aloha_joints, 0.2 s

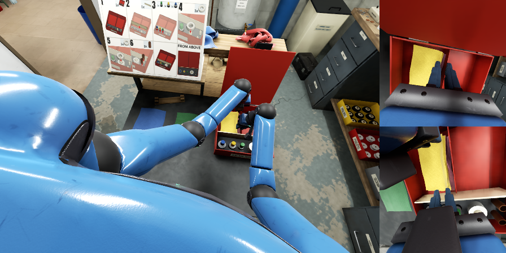R joints -16 21 87 10 -94 2, 578 -32 105, 18 23 -96, 30 -94 -18, 15. L joints -18 39 57 2 -78 -143, 692 9 107, 29 -12 -95, 29 -93 21, 15. Torso joints 716. Base. Head 26 60. Camera 90 29 825, 45 22 -87, 44 -90 0
[-0.317, 0.679, 1.003, 0.027, -1.360, -2.495, 0.16, -0.279, 0.365, 1.524, 0.178, -1.645, 0.030, 0.16, 0.716, 0.000, 0.000, 0.000, 0.451, 1.049]

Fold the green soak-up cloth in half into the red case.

[-0.317, 0.678, 1.003, 0.027, -1.360, -2.495, 0.16, -0.280, 0.364, 1.526, 0.178, -1.646, 0.031, 0.16, 0.716, 0.000, 0.000, 0.000, 0.449, 1.050]
